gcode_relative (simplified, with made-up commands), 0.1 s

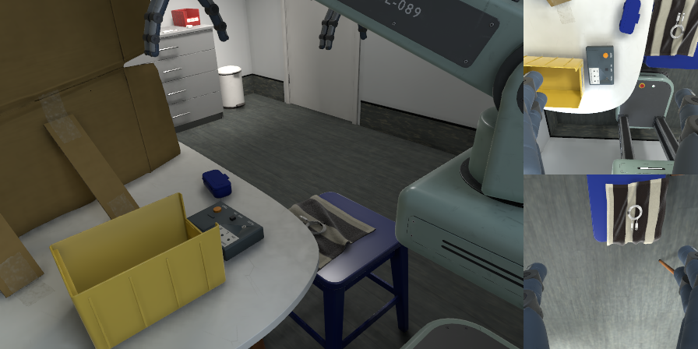R 630 -148 1025, 0 0 -100, 0 100 0, 126, tips 0 -75 146, 12 74 147, -12 74 147. L 582 331 1103, 0 0 -100, 0 -100 0, 126, tips 0 75 145, 12 -74 147, -12 -74 147. Camera -89 664 1210, 72 -50 -48, -61 -79 -8

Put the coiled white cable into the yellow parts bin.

T1 G91 G1 X-0.1 Y0.1 Z0.0
T1 M100 (thumb) 0.0 1.0 0.0
T1 M100 (index) 0.0 -1.0 0.0
T1 M100 (middle) 0.0 -1.0 0.0
T2 G91 G1 X0.1 Y-0.1 Z-0.1
T2 M100 (thumb) 0.0 -1.0 0.0
T2 M100 (index) 0.0 1.0 0.0
T2 M100 (middle) 0.0 1.0 0.0
